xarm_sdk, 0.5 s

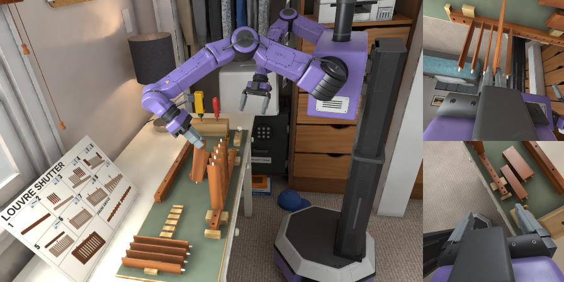R 371 78 201, 7 64 -77, 99 -12 -1, 94. L 429 474 249, -62 -14 -78, 22 -98 0, 7. Base. Camera 5 1208 746, 40 -77 -50, -91 -41 -9
right.set_servo_cartesian([371.1, 78.3, 201.0, -179.5, -39.8, 82.8])
right.set_gripper_position(850)
left.set_servo_cartesian([429.1, 473.7, 248.8, -179.8, 39.2, 12.8])
left.set_gripper_position(66)
base.move(0.0, 0.0, 0.0)

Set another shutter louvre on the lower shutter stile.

right.set_servo_cartesian([371.1, 78.4, 201.3, -179.6, -39.8, 82.8])
left.set_servo_cartesian([416.0, 380.6, 238.6, -179.9, 49.8, 13.0])
left.set_gripper_position(1)
